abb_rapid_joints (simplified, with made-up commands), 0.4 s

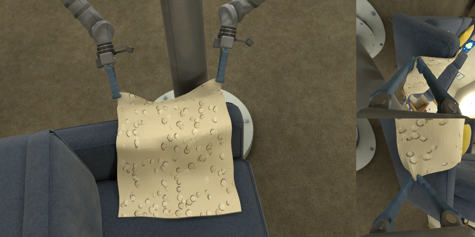R joints -9 51 -70 97 -60 -36 31, 253 -210 545, 66 36 -66, 61 26 75, 4. L joints -39 27 -53 92 -71 -60 56, 99 155 544, 76 -2 -65, 63 27 73, 2. Camera 1407 499 2091, -56 -23 -79, -27 96 -9
T_ROB_R: MoveAbsJ [-9.0,50.5,-69.5,97.0,-60.2,-35.7,30.9], v10, fine, tool0;
T_ROB_R: g_MoveTo 3.5;
T_ROB_L: MoveAbsJ [-38.9,27.3,-53.1,91.9,-70.8,-60.2,55.8], v10, fine, tool0;
T_ROB_L: g_MoveTo 2.4;

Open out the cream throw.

T_ROB_R: MoveAbsJ [-5.3,37.4,-73.6,68.6,-83.9,-32.9,56.3], v300, fine, tool0;
T_ROB_R: g_MoveTo 0.0;
T_ROB_L: MoveAbsJ [-27.8,18.0,-58.1,61.6,-81.6,-56.4,77.0], v400, fine, tool0;
T_ROB_L: g_MoveTo 0.0;
